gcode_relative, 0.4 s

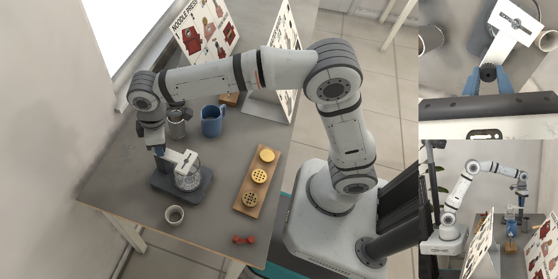R 594 163 151, 1 0 -100, -51 86 0, 27. Base. Camera 312 505 794, 21 -54 -82, -93 -37 1

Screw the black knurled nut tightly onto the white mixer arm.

G91 G1 X-0.5 Y0.1 Z-0.3 A0.1 B0.4 C-7.0 S19.3
